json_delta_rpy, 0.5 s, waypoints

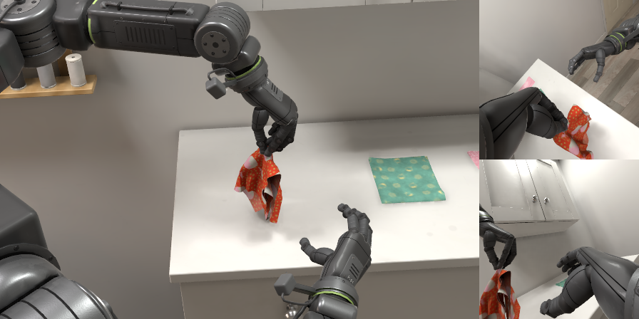R 530 -169 953, 49 84 -23, 81 -34 47, 62, tips 12 2 104, 18 76 105, 3 76 105, -11 77 102, -23 78 91. L 558 -35 1019, -11 15 -98, -57 80 18, 0, tips 11 -34 104, 16 -40 105, 3 -44 105, -11 -38 102, -23 -40 92. Camera -63 -586 1606, 57 57 -59, 68 -73 -4

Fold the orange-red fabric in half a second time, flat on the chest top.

{"right": {"position": {"x": -7.4, "y": 12.9, "z": 12.9}, "rotation": {"roll": 18.6, "pitch": 13.5, "yaw": 0.3}, "grip": 0.77, "thumb": {"thumb_x": 0.0, "thumb_y": -0.2, "thumb_z": 0.0}, "index": {"index_x": 0.0, "index_y": 0.2, "index_z": 0.0}, "middle": {"middle_x": 0.0, "middle_y": 0.2, "middle_z": 0.0}, "ring": {"ring_x": 0.0, "ring_y": 0.2, "ring_z": 0.0}, "little": {"little_x": 0.0, "little_y": 0.1, "little_z": 0.1}}, "left": {"position": {"x": 17.5, "y": -24.0, "z": -2.5}, "rotation": {"roll": -2.0, "pitch": -1.7, "yaw": 0.0}, "thumb": {"thumb_x": 3.4, "thumb_y": -14.5, "thumb_z": -6.2}, "index": {"index_x": 0.0, "index_y": 8.7, "index_z": -4.2}, "middle": {"middle_x": 0.5, "middle_y": 4.1, "middle_z": -1.7}, "ring": {"ring_x": 0.0, "ring_y": -0.6, "ring_z": -0.1}, "little": {"little_x": 0.1, "little_y": 0.0, "little_z": 0.0}}}
